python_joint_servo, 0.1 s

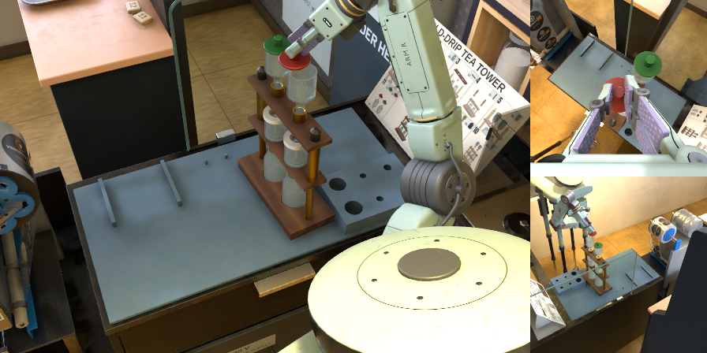R joints 68 115 -37 63 -75 111 -10, 693 -218 483, 53 28 -80, 46 -89 0, 17. Torso joints 621. Base. Camera -32 303 1111, 57 -35 -74, -53 -85 0
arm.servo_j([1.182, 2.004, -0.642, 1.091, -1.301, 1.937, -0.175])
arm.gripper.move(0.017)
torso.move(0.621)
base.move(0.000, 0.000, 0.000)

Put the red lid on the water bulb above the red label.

arm.servo_j([1.208, 1.976, -0.647, 1.104, -1.311, 1.933, -0.205])
arm.gripper.move(0.010)
